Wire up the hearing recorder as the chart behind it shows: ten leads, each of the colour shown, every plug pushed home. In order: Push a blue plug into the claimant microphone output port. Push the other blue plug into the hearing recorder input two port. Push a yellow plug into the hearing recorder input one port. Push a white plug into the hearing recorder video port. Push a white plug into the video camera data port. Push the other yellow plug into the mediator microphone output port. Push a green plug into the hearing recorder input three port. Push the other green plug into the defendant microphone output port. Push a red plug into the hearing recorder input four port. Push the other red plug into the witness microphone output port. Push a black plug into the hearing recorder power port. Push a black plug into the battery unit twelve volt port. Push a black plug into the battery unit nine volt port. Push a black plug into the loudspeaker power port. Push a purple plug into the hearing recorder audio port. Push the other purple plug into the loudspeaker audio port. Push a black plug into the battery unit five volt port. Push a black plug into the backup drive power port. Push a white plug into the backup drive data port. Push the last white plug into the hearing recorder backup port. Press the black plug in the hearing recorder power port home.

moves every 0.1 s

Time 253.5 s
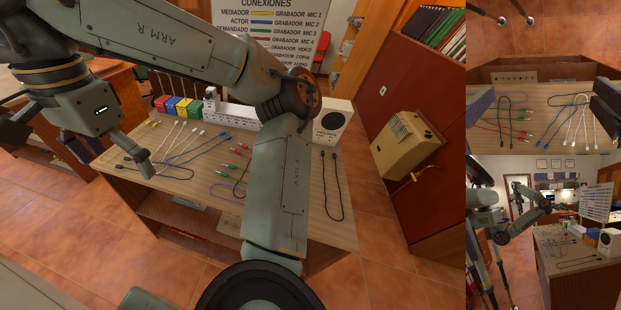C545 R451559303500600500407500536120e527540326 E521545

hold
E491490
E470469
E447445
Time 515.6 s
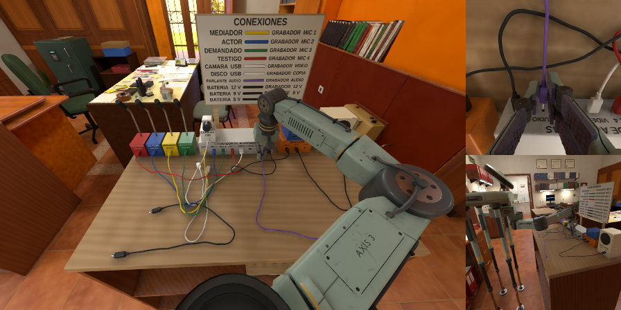C541 R531616385499599517400500495011e577567297 E500541

hold
hold
hold
R500501501499500500500
R500501501498499500500
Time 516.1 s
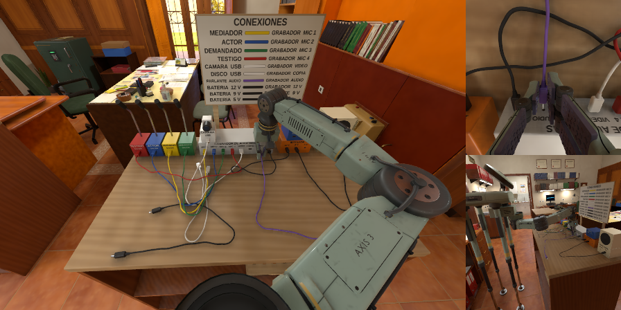C541 R531616386499599517400500494011e577567297 E500541

R499500502497499500500
R499499502496499501500
R499499502496499501500
hold
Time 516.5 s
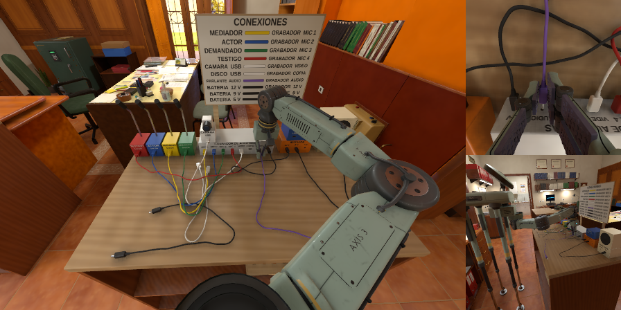C541 R531616386498599511400499493011e575567300 E500541

R500500501499500500500
hold
hold
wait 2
R501500500
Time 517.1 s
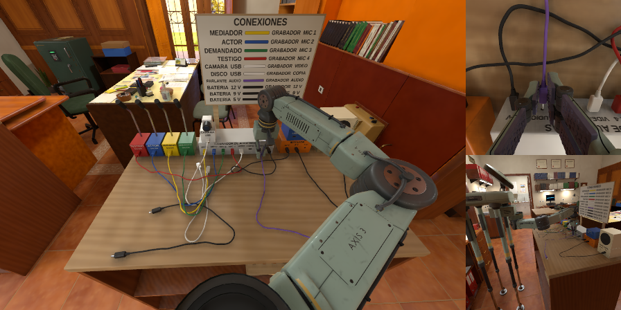C541 R531616387498599511400499493011e574567301 E500541

hold
R501500501
R499500502
R499500502
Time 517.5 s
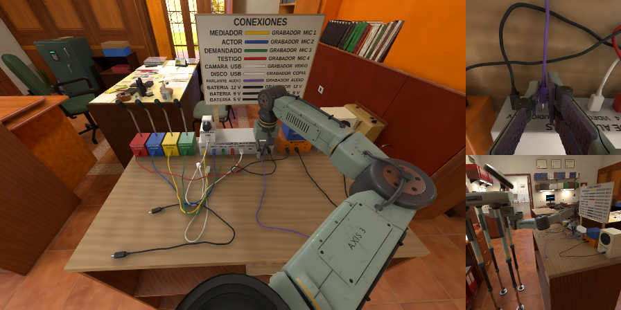C541 R531616387498599511400499493011e574567301 E500541

R499500503500500499500
R500500503
hold
hold
R500501502
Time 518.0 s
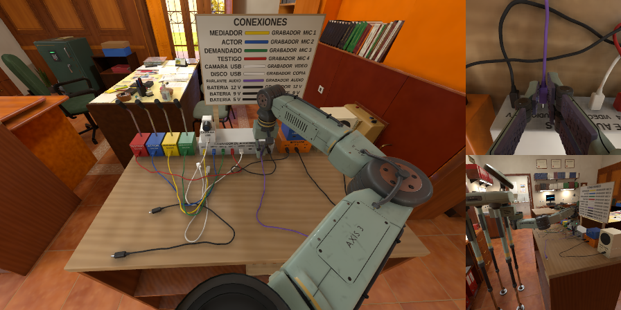C541 R531616388499599511400500493011e573567302 E500541

hold
R500500504
R500500505
R500500507
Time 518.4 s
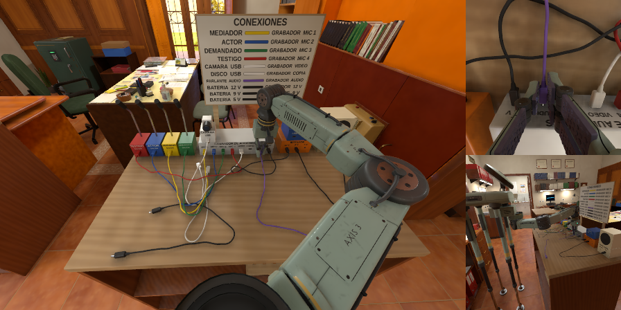C541 R531616389499599510400500493011e573567303 E500541

R500500507
R500500507
R500500508
R500500507
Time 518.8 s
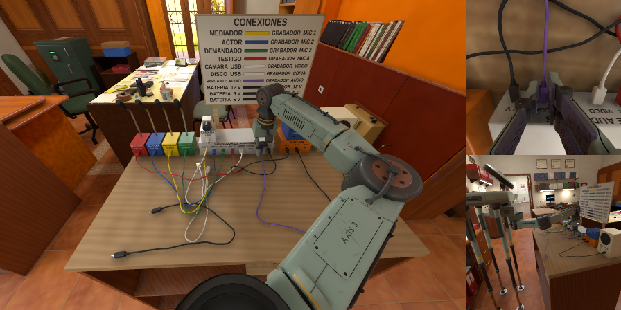C541 R531616391499600509400500493011e572567305 E500541

R500500506
hold
R500501507
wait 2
R500501506
R500501505
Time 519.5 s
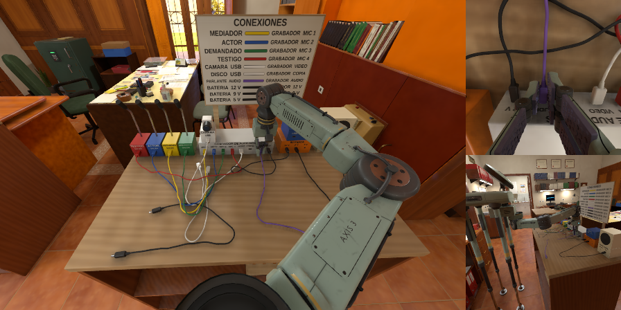C541 R531616391499600509400500493011e571567305 E500541

R500501503
R501500501
R501500500
R501500499
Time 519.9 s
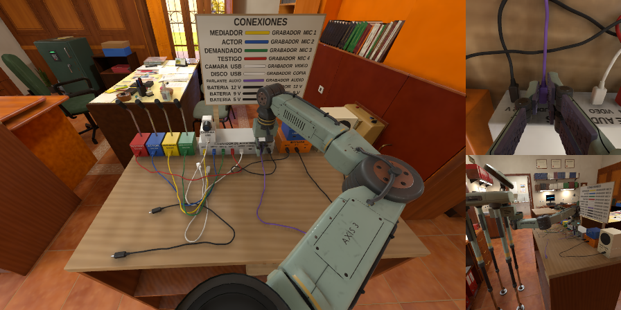C541 R531616390499599510400500493011e572567304 E500541

hold
hold
R500500500500501500515
R500500499500501500514
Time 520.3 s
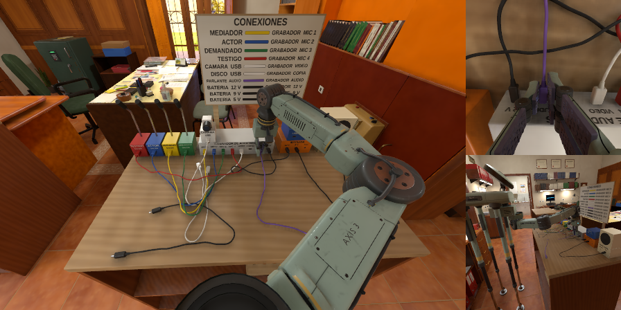C541 R531616390499599511400500494013e572567304 E500541

R501500499500500500500
R500500500
hold
hold
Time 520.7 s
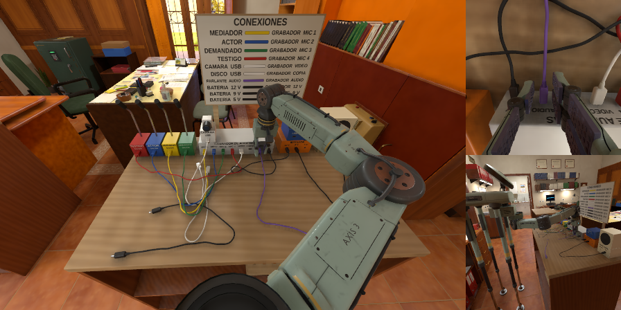C541 R531616390499599511400500493025e572567304 E500541

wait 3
Re501504501
Re501513502
Re500519504
R500499499
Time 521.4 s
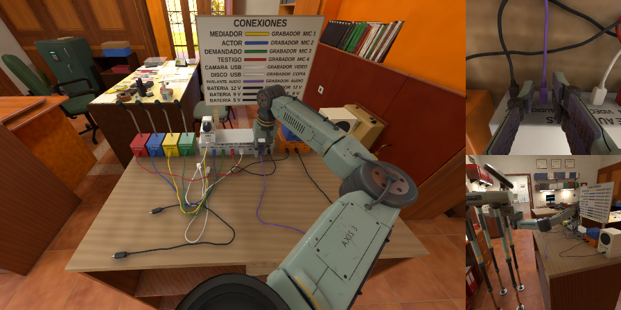C541 R531617390499599511400499493025e572572304 E500541

R500494498
R501488495e501490496
R501483493
R503482489500503500500
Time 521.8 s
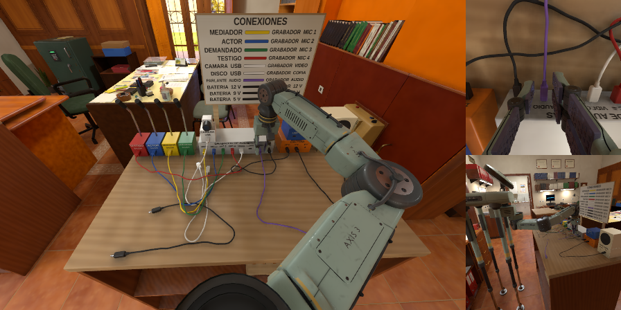C541 R532611388499599511400500493025e573569303 E500541

R507484483500506500500
R512491479500509499500
R514497478500511499500e514495479
R514500477500513500500
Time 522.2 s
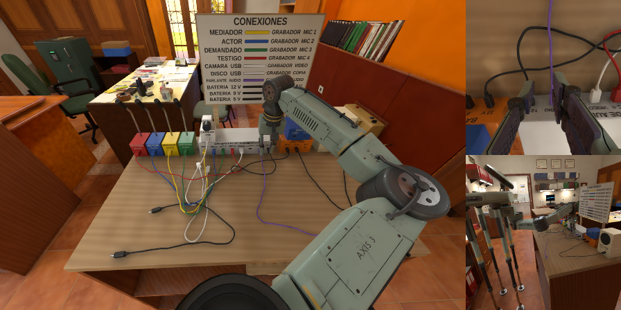C541 R536607380501599512400501505025e577568296 E500541

R514501477501513500500
R514502478500512499500
R515501478500512499500
R516501478500513500500e510498477
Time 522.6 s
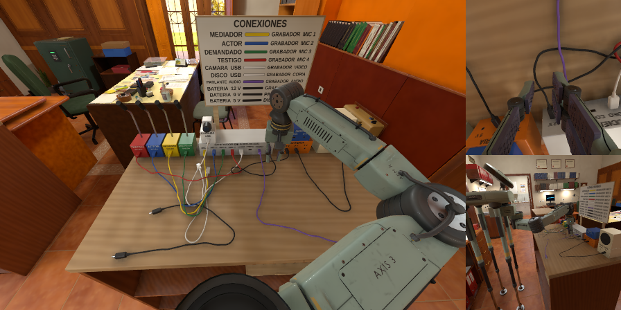C541 R541609371504599512403501523025e583569287 E500541

R517502478500513500500
R516502479500512499500
R515501479500512499500
R514501478500512499500
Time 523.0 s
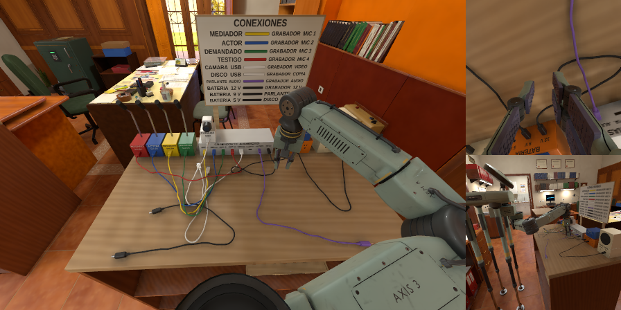C541 R548609362507599512409502540025e587568277 E500541

R515501477500513500500e507498476
R515502477500513500500
R515502478500512499500
R515502478500512499500
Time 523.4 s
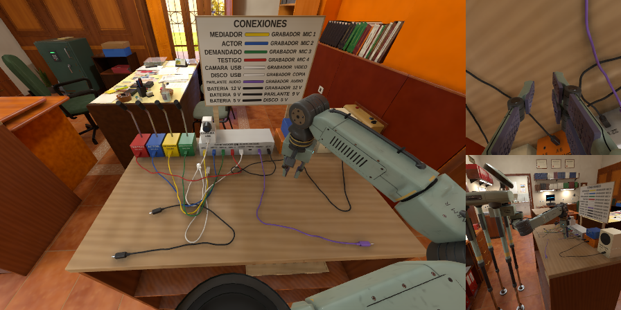C541 R554610353510599511418502557025e589568267 E500541

R514500478501512499500
R514500478501513499500
R515501477500513499500e502497475
R515502477500512500500
